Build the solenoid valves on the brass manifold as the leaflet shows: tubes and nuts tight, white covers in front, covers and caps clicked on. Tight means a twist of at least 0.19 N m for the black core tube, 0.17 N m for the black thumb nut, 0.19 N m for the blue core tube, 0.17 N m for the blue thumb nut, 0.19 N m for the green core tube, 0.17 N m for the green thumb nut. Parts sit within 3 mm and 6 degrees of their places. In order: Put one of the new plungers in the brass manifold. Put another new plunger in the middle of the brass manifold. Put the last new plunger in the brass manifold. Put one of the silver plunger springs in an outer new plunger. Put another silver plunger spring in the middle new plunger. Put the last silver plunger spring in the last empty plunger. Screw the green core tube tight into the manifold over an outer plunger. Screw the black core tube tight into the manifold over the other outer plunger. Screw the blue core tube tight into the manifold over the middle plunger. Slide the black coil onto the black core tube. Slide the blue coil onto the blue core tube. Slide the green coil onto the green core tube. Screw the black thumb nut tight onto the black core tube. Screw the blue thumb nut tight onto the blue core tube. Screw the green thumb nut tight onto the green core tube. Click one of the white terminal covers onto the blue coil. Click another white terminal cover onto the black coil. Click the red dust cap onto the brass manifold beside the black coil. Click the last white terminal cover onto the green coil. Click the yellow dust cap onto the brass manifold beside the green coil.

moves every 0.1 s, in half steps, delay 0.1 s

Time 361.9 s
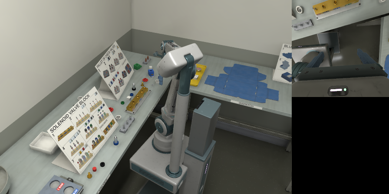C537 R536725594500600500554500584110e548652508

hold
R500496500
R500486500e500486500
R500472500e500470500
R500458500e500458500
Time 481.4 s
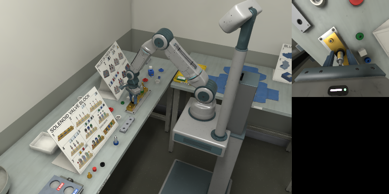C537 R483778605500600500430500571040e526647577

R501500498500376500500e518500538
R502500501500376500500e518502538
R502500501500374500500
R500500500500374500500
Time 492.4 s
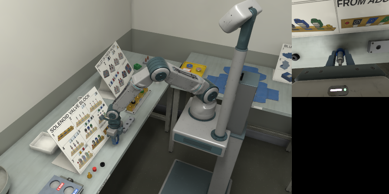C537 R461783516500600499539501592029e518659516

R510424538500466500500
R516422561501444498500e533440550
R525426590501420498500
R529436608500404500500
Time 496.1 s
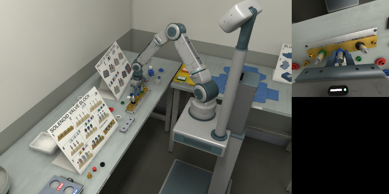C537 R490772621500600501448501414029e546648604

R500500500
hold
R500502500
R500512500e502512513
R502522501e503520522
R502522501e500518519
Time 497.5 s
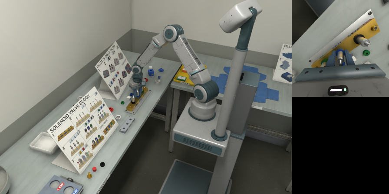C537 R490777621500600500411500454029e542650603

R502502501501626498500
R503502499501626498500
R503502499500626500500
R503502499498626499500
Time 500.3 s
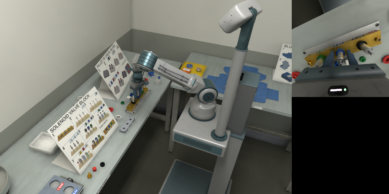C537 R490778621500600500436500423041e506668551

hold
hold
R500500500500450500500
R500500500500400500500
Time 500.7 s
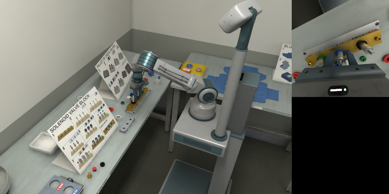C537 R489778621500600500435500424040e506668551

R502498501500376500500
R502498501500374500500
R501498498500374500500
R500498500500374500500e521472531
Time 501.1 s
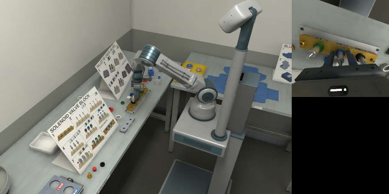C537 R490778621500600500507500400040e510661557

R502498501500374500500
R502500501500374500500
R500500500500374500500
R500500500500374500500
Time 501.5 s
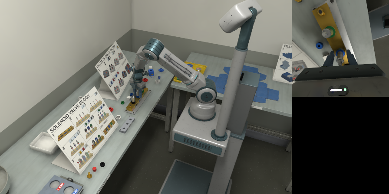C537 R490778621500600500582500443040e514656564

R500498500500374500500
R502500501498374499500
R502500501498374499500
R500500500500376500500e525488537
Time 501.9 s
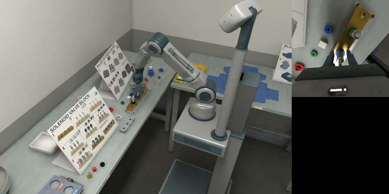C537 R490778621500600500596500529040e520651573

R500500500500376500500e524490534
R500500500500374500500e525492537
R499498502500374500500e528492540
R500498500500374500500e529494538
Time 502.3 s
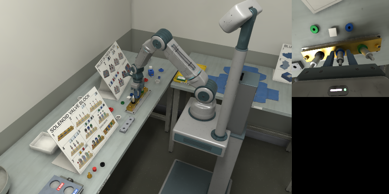C537 R490778621500600500537500593040e526649581

R500500500500374500500e528496540
R500500500500374500500e528498540
R500500500498376499500e528498540
R503500499498376499500e527500537
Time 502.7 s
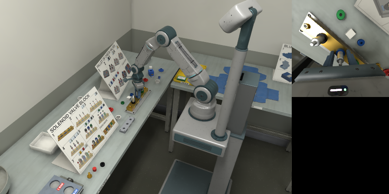C537 R490778621500600500450500587040e532648589

R501500498500374500500
R500500500499374502500
R500500500499374502500
R502500501500376500500
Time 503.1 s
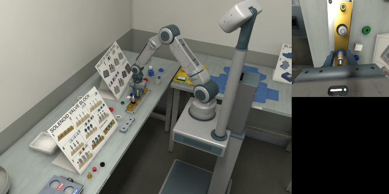C537 R490777621501600500401501516040e537648597

R500502500500376500500
R498500499500380500500
R499500502500404500500
R500500500500434500477
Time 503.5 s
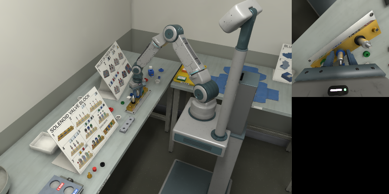C537 R490778621501600500425501434040e543651605

R500500500500466500500
hold
hold
hold
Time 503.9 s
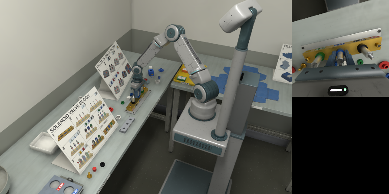C537 R490778621500600501449501414029e545652608

hold
R500500500500550500500e486492480
R500502500500600500500e474488465
R500502500500624500500e470488459
R500500500500626500500e470490459
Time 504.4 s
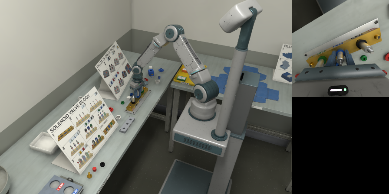C537 R490778621500600500424501435029e543650605

R500500500500626500500e470490459
R502500501500626500500e470492459
R502500501500626500500
R502500501501626498500
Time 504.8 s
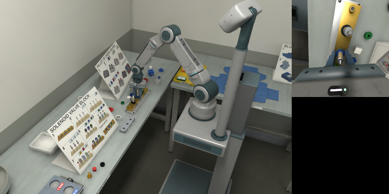C537 R490778621500600500402500519029e537648597

R502502501501626498500
R502502501501626498500
R502502501500626500500
R502502501500626500500
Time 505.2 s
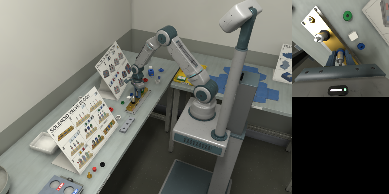C537 R490778621500600500454500589029e531648589

R502500501500626500500
R502500501501624498500
R502502501500624500500e467512456
R502502501500626500500
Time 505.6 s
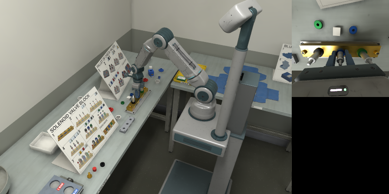C537 R490778621500600500540500592029e526649581

R502502501500626500500
R502502501498626499500
R502500501498626499500
R502500501501626498500
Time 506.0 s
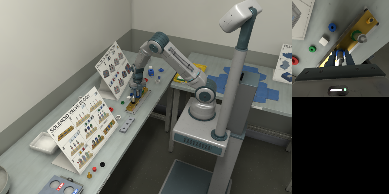C537 R490778621499600500597501526029e520652573

R502500501501626498500
R502500501501626498500
R502500501501626498500
R502500501501624498500e471532456
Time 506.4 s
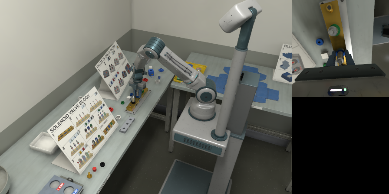C537 R490778621499600500580500441029e514656565

R502500501500624500500e471534457
R502500501501626498500e474534461
R502500501501626498500e476534466
R502500501500622500500e479534469
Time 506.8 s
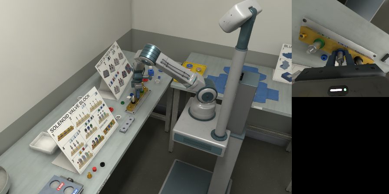C537 R490778621500600500504500400029e509662556

R502500501500596500500
R502500501501566498514
R502500501500534500511
R501502498500512500500
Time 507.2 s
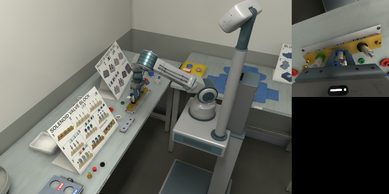C537 R490778621500600500440500420042e505668551

R501502498
hold
hold
R500500500500450500500
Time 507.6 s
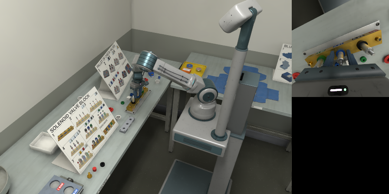C537 R490778621500600500435500424040e505668551

R500500500500400500500
R501500503500376500500
R501500503500376500500e519472530
R499498502500374500500
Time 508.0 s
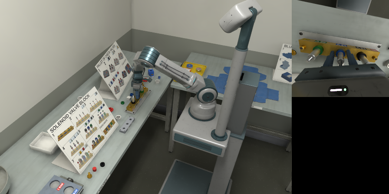C537 R490778621500600500496500400040e508664555

R498498499500374500500
R498498499500374500500
R500500500500374500500
R500500500500374500500
